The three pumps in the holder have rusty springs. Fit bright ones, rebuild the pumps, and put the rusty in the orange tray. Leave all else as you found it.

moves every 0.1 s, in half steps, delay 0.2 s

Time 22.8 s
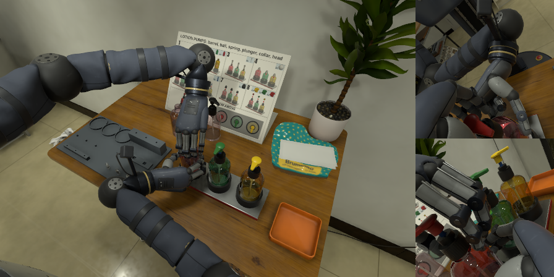C546 R480628353531534589595500468053t515512625i524579625m506580625r490543556l478542551e502628272 L481614354501600499526501597045t515483625i521424626m504423626r487423622l473422609e419560349

L500500500503498501500t500502500i500506500m500506500r500506500l500505500
Lt501497499i499504499m500502499r500506500l500506500
Lt502484495i499510497m500504498
Lt503471490i499514495m500506497
L500500500500498500500t503468488i499517494m500507497
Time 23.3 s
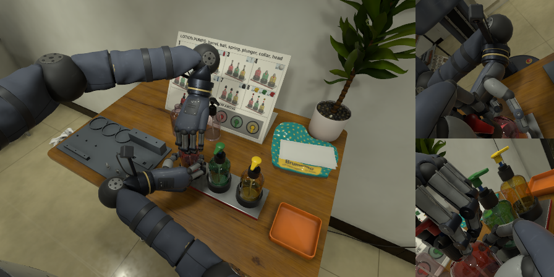C546 R480628354531534589595500468053t516512625i524579625m506580625r490543556l478542551e502628272 L481614355500600500532500595025t515476625i521435626m504437626r487438622l472436609e421559349

L500500500500466500500i499519493m501509497r500501500l500501500
L500500500500424500500i499520493r500502500e433502520
L498500501500400500500l500501500
L498500501500394500500t505471489
L499500498499394498500e388498513
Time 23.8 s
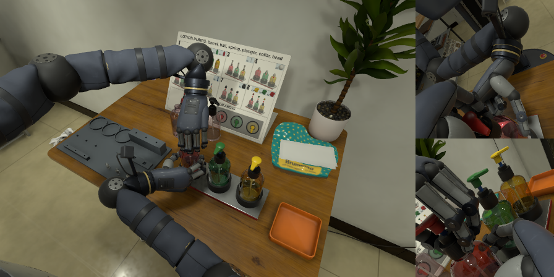C546 R481628354530534589595500468053t516512625i524579625m506580625r490543556l478542551e502628272 L481614355500600500506500600021t514472624i522435626m504437625r487442621l472440609e414560351

L499500498499394498500
L499500498500396500500
L500500500500398500500e424464496
L499500498501410497500e444438493
L499500498501422497500t507470489
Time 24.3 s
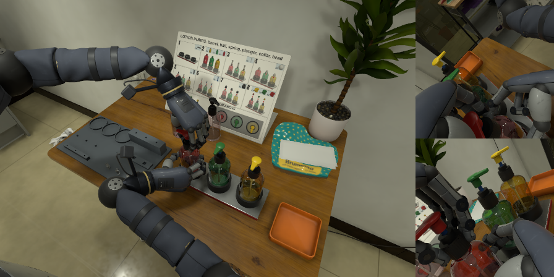C546 R480628354531534589595500468053t516512625i524579625m506580625r490543556l478542551e502628272 L480614355499600500422499562021t513472624i522435626m504437625r487443621l472440609e388558354

L499500498500430500500
L500500500500434500500
L499500498500436500500
L501500496500438500500e510482498
L501502497501436502500
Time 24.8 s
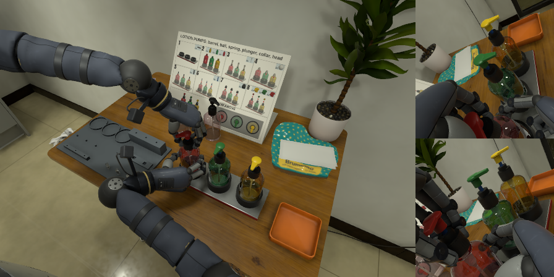C546 R480628354531534589595500468053t516512625i524579625m506580625r490543556l478542551e502628272 L480614355500600500400500494021t515472624i522435626m504437625r487443621l472440609e380543352

L500502500501426502500
L500502500500420500500
L502500499500410500500
L502500499501400502500e582498502
L502500499501396502500
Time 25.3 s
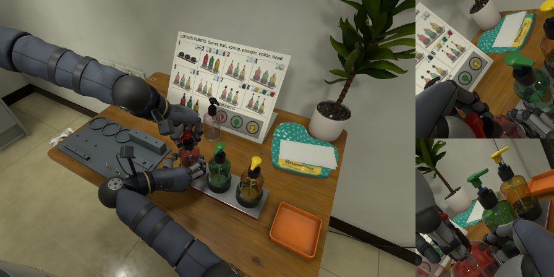C546 R480628353531534589595500468053t516512625i524580626m506580625r490543556l478542551e502628272 L480614355500600499423500436021t515472624i522435626m504437625r487443621l472440609e385541352

L501500497501394504500e602502493
L501500497501394504500
L501500497501396502500e593518485
L501496497499426503500
L499490498499466503500
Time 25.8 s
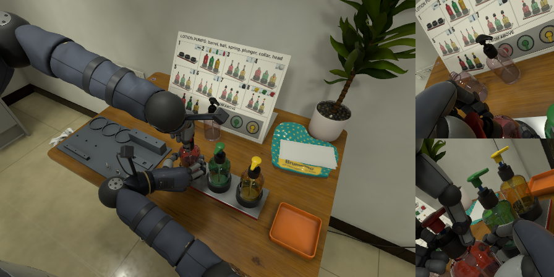C546 R480628354531534589595500468053t516512625i524580626m506580625r490543556l478542551e502628272 L480613355501600500507500400021t515472624i522435626m504437625r487443621l472440609e407542351

hold
L498494501t504476492i498519494m500507497
L500498500t503480494i498516495m500505498
hold
hold
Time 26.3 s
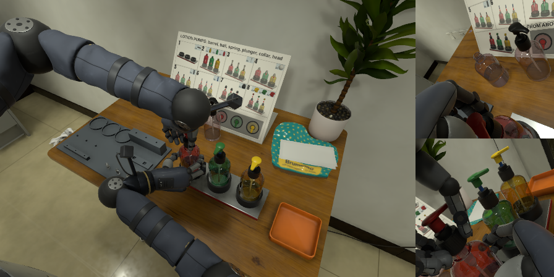C546 R480628354531534589595500468053t516512625i524579626m506580625r490543556l478542551e502628272 L480612355500600500539500408021t516472624i522434626m504438625r487443621l472440609e415544350

L500496500t501479494
L500490500
L500474500
Rt502540489i498479496m500480494 L500458500
Rt501519498i499491499m500490498 L498440501
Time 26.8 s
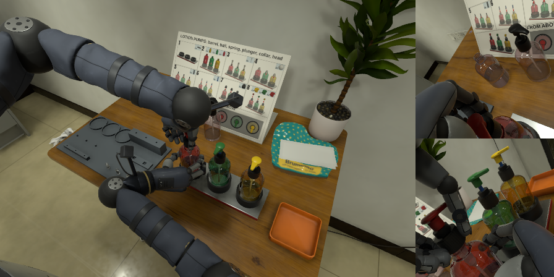C546 R480628354531534589595500468053t516512625i524579626m506580625r490543556l478542551e502628272 L481611355500600500539500408021t517472625i520434626m504438625r487443621l472440609e415543350

Rt500499500i500501500m499500500 L497422503e489456493
Rt500498500i500502500m500502500 L487418517e476450494
Rt501498500i500503500m500503500 L473424536t500479493e462440490
R496498495t501497500i500504500m500503500 L457440558e446448492
R493494488t500492499i500509500m500509500r500499502l500499501e489508487 L446452575e437466497
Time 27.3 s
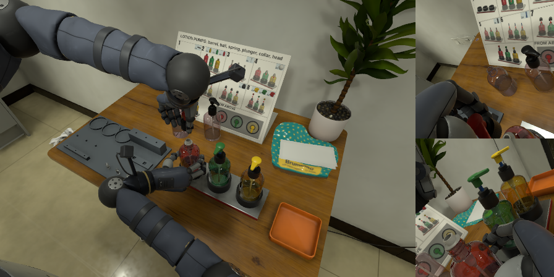C546 R480628354531534589595500468057t515509625i524581626m506581625r490543556l478542551e502627272 L480594356500600500539500408021t516472625i520434626m504438625r487443621l472440609e411534348

R486490473i500509500m500509500r500498506l501498505e477516472 L440460581
R477484461502500499500t499496500i500504500m500505500r500499504l500499503e469520462 L439460584
R479472459509500497500t499500500r500498506l501499505e477518466 L438460582
R485458465518500496500r500499505l501499504e489510476 L438460582
R496446476525498493500e505504492 L439460584
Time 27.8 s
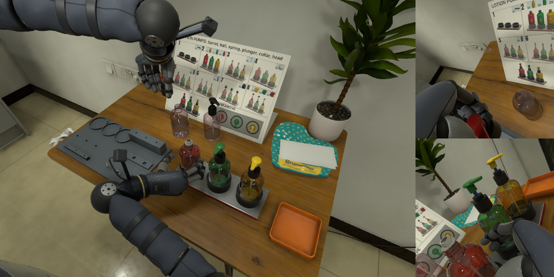C546 R477626348530534589595500468075t515501624i524591626m506591625r490542560l478540554e498631267 L466581376500600499539499408021t515472624i520434626m504437625r487443621l472440609e395526348

R502440487529496492500t500501500r500500502l500499502e518498504 L440462586
R504450494524496491500r500500501 L442464581i500517494
R503466497517498494500l500500501 L445464576
R501480497511500496500 L458470560
L472482540i499516495
